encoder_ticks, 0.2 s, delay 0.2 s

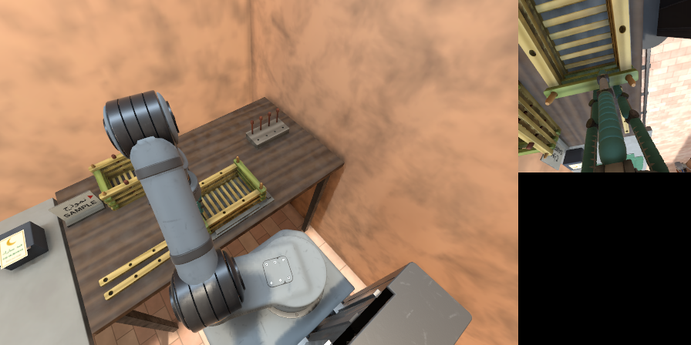R joints -68 79 41 120 -5 20 43, 439 83 102, 2 0 -100, -87 -50 -1, 35. Torso joints 856. Base. Camera -2 125 861, 48 -35 -80, -59 -80 0
1271,2952,2515,3418,1993,2279,2543,35,856,0,0,2048

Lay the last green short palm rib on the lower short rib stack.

1270,2952,2516,3418,1992,2277,2544,46,855,0,0,2048
